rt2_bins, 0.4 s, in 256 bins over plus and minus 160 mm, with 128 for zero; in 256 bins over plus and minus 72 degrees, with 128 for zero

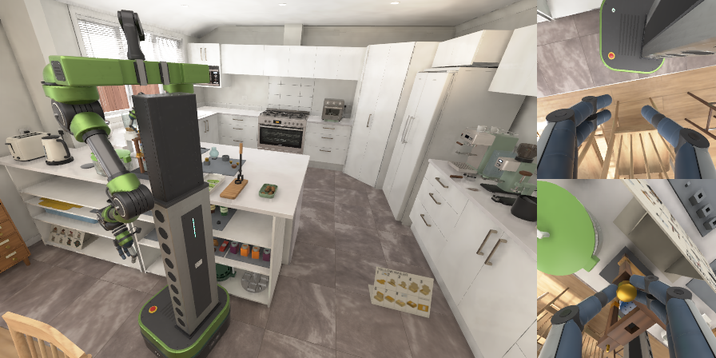R 759 -365 1227, 0 -1 -100, -40 -91 1, 16, tips 0 -19 144, 12 13 145, -12 15 146. L 37 219 841, 0 0 -100, -100 0 0, 40, tips 0 29 145, 12 -28 146, -12 -28 146. Base. Camera -915 584 1675, 44 -78 -44, -86 -51 4

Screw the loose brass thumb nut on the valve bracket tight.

0 128 128 128 128 128 59 253 128 128 128 128 128 128 128 127 127 128 128 128 128 128 128 174 128 128 128 128 128 128 128 128 128 128 128 128
